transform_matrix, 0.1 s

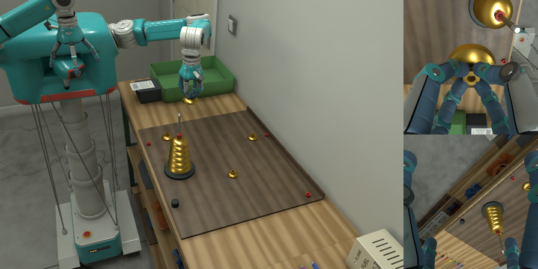R 352 51 453, 0 0 -100, 0 100 0, 126, tips 0 -73 123, 72 0 123, 0 72 123, -72 0 123. L 457 424 326, 0 0 -100, 72 -69 0, 12, tips 0 12 123, 11 0 123, 0 -13 123, -14 0 122. Base. Camera 1544 53 998, -75 29 -60, 34 94 3
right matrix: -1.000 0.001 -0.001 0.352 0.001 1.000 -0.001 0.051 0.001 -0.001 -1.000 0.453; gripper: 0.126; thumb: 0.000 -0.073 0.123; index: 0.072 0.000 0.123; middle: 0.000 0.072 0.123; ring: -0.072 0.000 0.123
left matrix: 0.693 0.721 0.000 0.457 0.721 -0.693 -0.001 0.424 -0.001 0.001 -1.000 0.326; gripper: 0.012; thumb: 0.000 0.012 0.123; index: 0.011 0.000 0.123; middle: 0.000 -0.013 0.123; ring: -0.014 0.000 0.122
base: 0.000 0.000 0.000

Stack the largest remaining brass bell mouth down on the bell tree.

right matrix: -1.000 0.001 -0.001 0.352 0.001 1.000 0.000 0.051 0.001 0.000 -1.000 0.453
left matrix: 0.693 0.721 0.002 0.483 0.721 -0.693 -0.001 0.385 0.001 0.002 -1.000 0.329; gripper: 0.000; thumb: 0.000 0.003 0.118; index: -0.001 0.000 0.116; middle: 0.000 -0.001 0.116; ring: -0.002 0.000 0.116
